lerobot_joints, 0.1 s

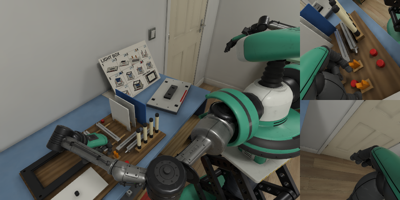R joints 13 109 21 121 98 -71 39, 445 -305 1132, 0 0 -100, 100 0 0, 96, tips 15 -12 123, 21 106 124, 4 106 125, -13 107 122, -28 104 102. L joints 104 113 -91 78 124 -101 -99, 241 610 959, 0 0 -100, -36 93 0, 26, tips 15 -19 125, 15 -76 126, 6 -44 74, -10 -40 66, -21 -39 60. Torso joints 227. Base. Camera -211 638 1554, 70 -38 -60, -48 -88 -1
{"right_j1.pos": 12.7, "right_j2.pos": 109.3, "right_j3.pos": 21.3, "right_j4.pos": 121.3, "right_j5.pos": 97.8, "right_j6.pos": -71.0, "right_j7.pos": 38.9, "right_grip.pos": 100, "right_thumb_x.pos": 14.9, "right_thumb_y.pos": -11.9, "right_thumb_z.pos": 123.1, "right_index_x.pos": 21.1, "right_index_y.pos": 105.6, "right_index_z.pos": 124.2, "right_middle_x.pos": 3.9, "right_middle_y.pos": 106.2, "right_middle_z.pos": 125.3, "right_ring_x.pos": -12.5, "right_ring_y.pos": 106.7, "right_ring_z.pos": 121.6, "right_little_x.pos": -28.2, "right_little_y.pos": 104.4, "right_little_z.pos": 102.2, "left_j1.pos": 103.5, "left_j2.pos": 112.9, "left_j3.pos": -90.8, "left_j4.pos": 78.1, "left_j5.pos": 123.8, "left_j6.pos": -101.1, "left_j7.pos": -98.6, "left_grip.pos": 27, "left_thumb_x.pos": 15.0, "left_thumb_y.pos": -18.6, "left_thumb_z.pos": 124.5, "left_index_x.pos": 15.1, "left_index_y.pos": -76.0, "left_index_z.pos": 125.7, "left_middle_x.pos": 6.2, "left_middle_y.pos": -43.8, "left_middle_z.pos": 74.4, "left_ring_x.pos": -9.7, "left_ring_y.pos": -40.3, "left_ring_z.pos": 65.9, "left_little_x.pos": -21.3, "left_little_y.pos": -39.0, "left_little_z.pos": 59.8, "t1.pos": 227.2, "forward.pos": 0.0, "left.pos": 0.0, "turn_left.pos": 0.0}

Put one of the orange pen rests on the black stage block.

{"right_j1.pos": 12.7, "right_j2.pos": 109.3, "right_j3.pos": 21.4, "right_j4.pos": 121.3, "right_j5.pos": 97.8, "right_j6.pos": -71.0, "right_j7.pos": 38.9, "right_grip.pos": 100, "right_thumb_x.pos": 14.9, "right_thumb_y.pos": -11.9, "right_thumb_z.pos": 123.1, "right_index_x.pos": 21.1, "right_index_y.pos": 105.6, "right_index_z.pos": 124.3, "right_middle_x.pos": 3.9, "right_middle_y.pos": 106.2, "right_middle_z.pos": 125.3, "right_ring_x.pos": -12.6, "right_ring_y.pos": 106.7, "right_ring_z.pos": 121.6, "right_little_x.pos": -28.2, "right_little_y.pos": 104.3, "right_little_z.pos": 102.2, "left_j1.pos": 103.2, "left_j2.pos": 112.9, "left_j3.pos": -93.2, "left_j4.pos": 77.8, "left_j5.pos": 124.1, "left_j6.pos": -99.0, "left_j7.pos": -100.3, "left_grip.pos": 21, "left_thumb_x.pos": 15.0, "left_thumb_y.pos": -21.6, "left_thumb_z.pos": 124.5, "left_index_x.pos": 15.0, "left_index_y.pos": -70.1, "left_index_z.pos": 125.8, "left_middle_x.pos": 6.9, "left_middle_y.pos": -43.8, "left_middle_z.pos": 74.5, "left_ring_x.pos": -9.8, "left_ring_y.pos": -40.3, "left_ring_z.pos": 65.7, "left_little_x.pos": -21.1, "left_little_y.pos": -39.0, "left_little_z.pos": 60.2, "t1.pos": 227.2, "forward.pos": 0.1, "left.pos": -0.1, "turn_left.pos": 0.0}
